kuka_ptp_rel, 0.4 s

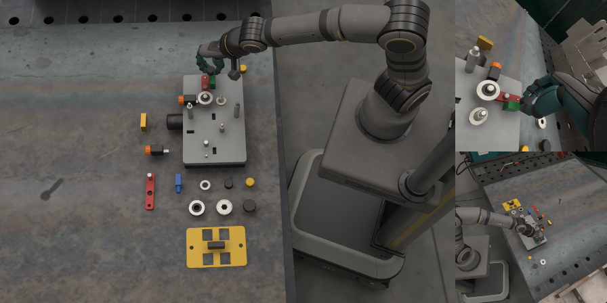R joints -56 13 -48 113 -4 23 22, 514 75 104, 0 0 -100, 99 -12 0, 14, tips 12 25 104, 21 52 106, 6 52 105. Torso joints 505. Base. Camera 216 764 1215, 14 -40 -91, -93 -36 1

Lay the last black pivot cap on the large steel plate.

PTP_REL {A1 19.01, A2 1.70, A3 11.65, A4 5.89, A5 13.94, A6 -9.67, A7 -19.43}
GRIP(0.0)
SET_thumb({thumb_x 0.9, thumb_y -1.1, thumb_z 1.0})
SET_index({index_x 0.1, index_y 0.9, index_z -0.1})
SET_middle({middle_x 0.2, middle_y 1.1, middle_z 0.2})
